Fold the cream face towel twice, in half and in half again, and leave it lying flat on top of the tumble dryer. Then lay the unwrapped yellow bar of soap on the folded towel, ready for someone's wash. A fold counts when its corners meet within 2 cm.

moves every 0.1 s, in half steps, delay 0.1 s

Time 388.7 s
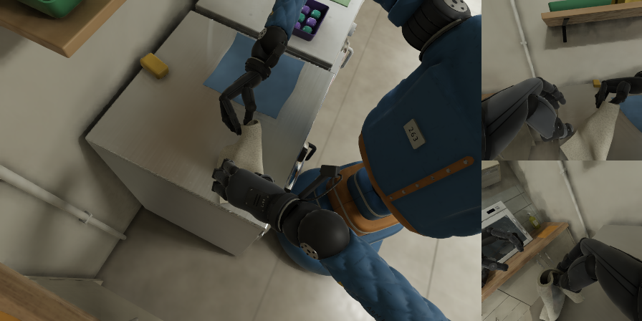C566 R516650335519548414402509484001t517534625i524552625m506551625r487548621e569606444 L516637298497583556596518478042t517482624i526424624m506424624r485424621e600601217

R509472509520480520500 L515542411507514507500e541576458
R511472509520480520500e501450492 L517554419507514507500e540580468
R511470509520480522500e506476501 L518566427507514507500e534582480
R515470508520478522500e507500507 L519572436507514507500e531580489
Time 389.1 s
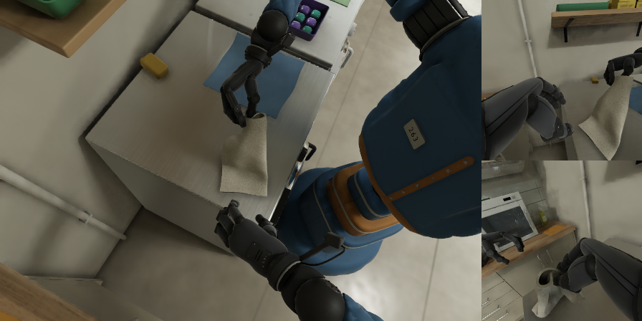C566 R518644338522565427405497469000t517534625i524552625m506551625r487548621e571594444 L520649277499579561592525469042t517482624i526424624m506424624r485424621e611620206

R515470508520476520500e505512507 L520572440507514507500e526576499
R515470510520476520500e503514506 L520570444507514509500e522566504
R515470510522476522500e502508504 L517560454507514509500
R515470510522476522500e500496500 L512544465507514507500
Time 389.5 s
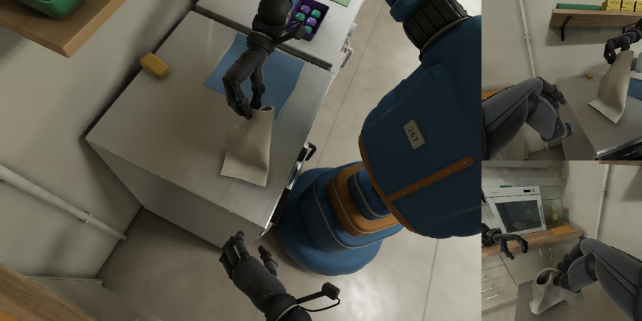C566 R521639340522578442413489451000t517534625i524552625m506550625r487548621e572596446 L524664265502575566587532461042t517482624i526424624m506424624r485424621e617634205

R515470510520476522500e498488496 L506522483
R513468511520478522500e500482496 L504506496502504502500
R513470511520478520500e498486496
R515472510520478520500e497486494
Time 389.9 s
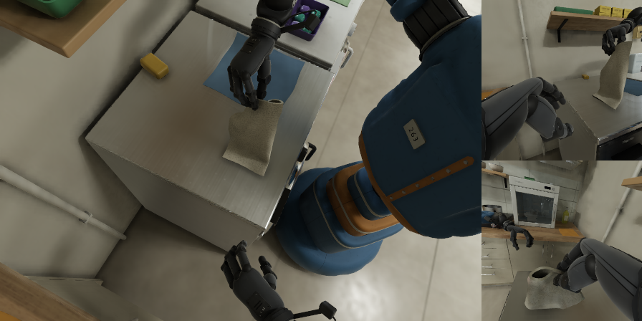C566 R523634343518588456424484438000t517534625i524552625m506550625r487548621e573594446 L524668263503574568584535458042t517482624i526424624m506424624r485424621e617637207

R515472508520478520500
R513472507520478520500
R513474509520480518500
R513474509518480518500
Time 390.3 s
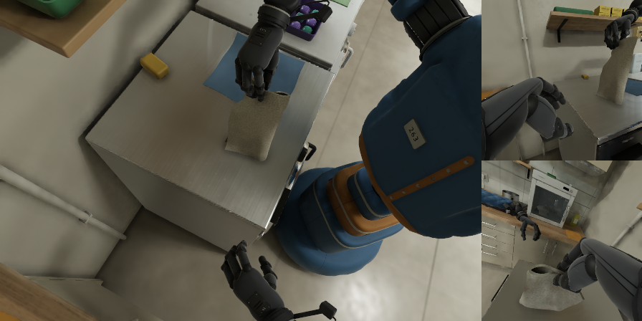C566 R525628346508596474439485422000t517534625i524552625m506550625r487548621e573590445 L524668263503574568584535458042t517482624i526424624m506424624r485424621e617637207

R513476507516482518500
R513476507516482518500
R513478507516482516500 L502496498
R511480507515484514500
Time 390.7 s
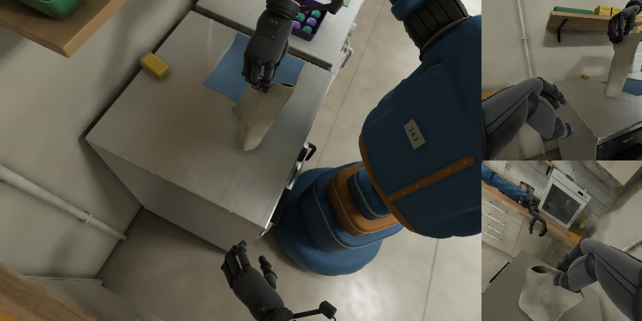C566 R527624348498599487452488413000t517534625i524552625m506550625r487548621e573588445 L524667263503574568584535458042t517482624i526424624m506424624r485424621e617637207

R508486505
R504494500504498502500
R502498500
R502498500500500500500
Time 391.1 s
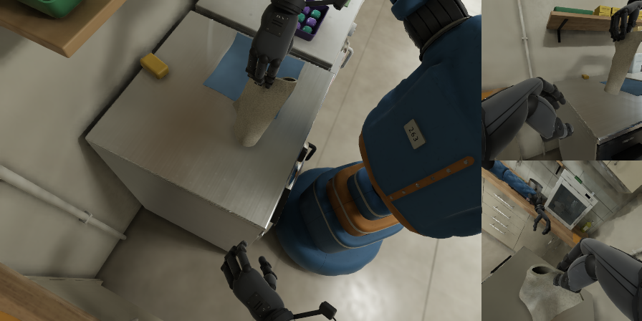C566 R528622349495599491456490411000t517534625i524552625m506550625r487548621e573587444 L524667263503574568584535458042t517482624i526424624m506424624r485424621e617637207

hold
hold
L502496502
hold
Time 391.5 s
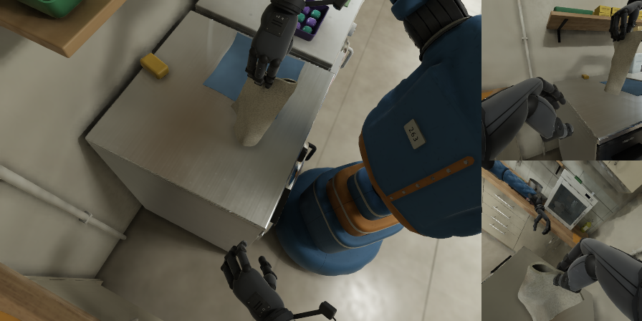C566 R528622349495599491456490411000t517534625i524552625m506550625r487548621e573587444 L524667263503574568584535458042t517482624i526424624m506424624r485424621e617637207

L502498502498500500500
L502498500
hold
hold
